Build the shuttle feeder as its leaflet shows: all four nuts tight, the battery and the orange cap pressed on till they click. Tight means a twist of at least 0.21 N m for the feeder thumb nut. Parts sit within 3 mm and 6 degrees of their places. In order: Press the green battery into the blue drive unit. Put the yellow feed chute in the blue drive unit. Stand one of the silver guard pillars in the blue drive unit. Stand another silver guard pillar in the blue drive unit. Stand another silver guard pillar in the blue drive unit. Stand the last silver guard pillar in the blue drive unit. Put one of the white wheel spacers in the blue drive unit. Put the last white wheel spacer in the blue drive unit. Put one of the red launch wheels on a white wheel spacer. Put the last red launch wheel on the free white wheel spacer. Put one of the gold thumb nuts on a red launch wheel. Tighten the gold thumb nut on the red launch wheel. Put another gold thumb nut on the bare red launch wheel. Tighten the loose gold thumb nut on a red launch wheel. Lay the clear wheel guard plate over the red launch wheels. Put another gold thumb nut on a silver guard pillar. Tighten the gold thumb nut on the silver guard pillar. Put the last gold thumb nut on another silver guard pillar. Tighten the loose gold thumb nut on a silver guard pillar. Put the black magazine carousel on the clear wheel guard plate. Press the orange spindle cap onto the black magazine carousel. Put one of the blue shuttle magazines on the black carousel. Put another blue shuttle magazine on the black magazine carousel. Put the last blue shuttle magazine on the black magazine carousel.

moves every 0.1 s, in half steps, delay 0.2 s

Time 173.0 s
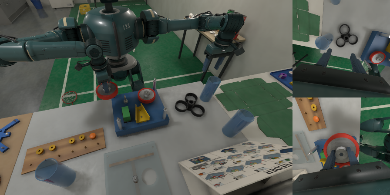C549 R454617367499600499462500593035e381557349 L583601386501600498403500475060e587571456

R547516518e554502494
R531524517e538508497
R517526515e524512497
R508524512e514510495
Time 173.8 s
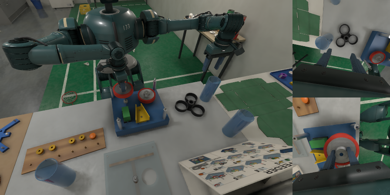C549 R470625375500600499462501593035e402558345 L583601386500600498403500475060e587571456

R498514500e500506498
R500512500e502506498
R502510500e502506498
Re500504498
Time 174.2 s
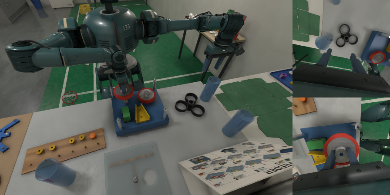C549 R470629375500600499462501593035e403560345 L583602386500600498403500475060e587571456

R500502498
hold
hold
hold
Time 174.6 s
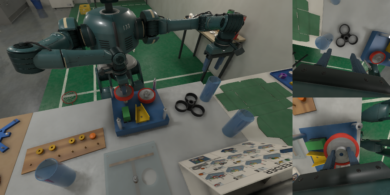C549 R470630375500600499462501593035e403561345 L583601386500600498403500475060e587571456

hold
R498500502
R500504502
R500506502
R500504500
R500504500
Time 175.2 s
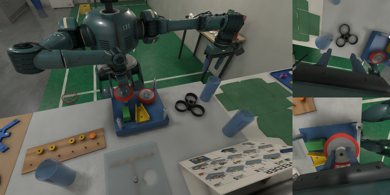C549 R470631375500600499462501593035e403561345 L583602386500600498403500475060e587571456

R500504500
R500504500
R500504502
R500504502
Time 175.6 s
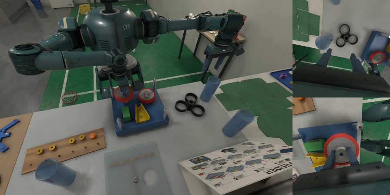C549 R470632375500600499462500593035e404562344 L583602386500600498403500475060e587571456

R500504502
hold
R500502502
hold
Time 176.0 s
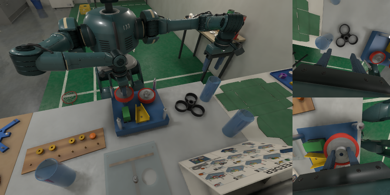C549 R470634375500600499462501593035e404563344 L583602386500600498403500475060e587571456

hold
hold
R502500500
R502500498
R502502498
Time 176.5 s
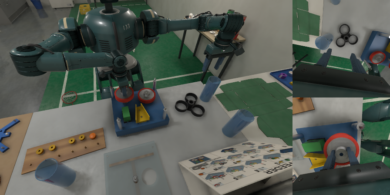C549 R470634375500600499462501593035e404563344 L583602386500600498403500475060e587571456

R502504498
R502504500
R502504500
hold
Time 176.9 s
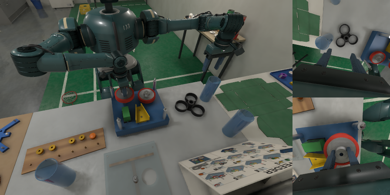C549 R470635375500600499462500593035e404563344 L583602386500600498403500475060e587571456

R500502502
hold
R500500500
hold
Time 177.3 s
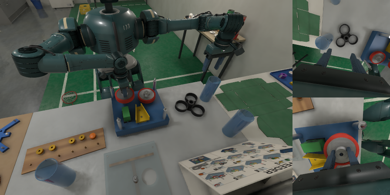C549 R471636375500600499462500593035e405564344 L583602386500600498403500475060e587571456

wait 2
R498500500
R498502500
R498504502
R498504502
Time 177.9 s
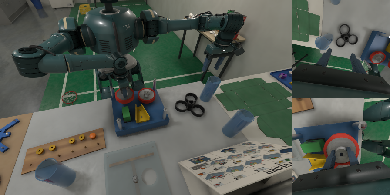C549 R471636375500600499462501593035e405564344 L583602386500600498403500475060e587571456

R498504502
R498504500
R498504500
R500504500
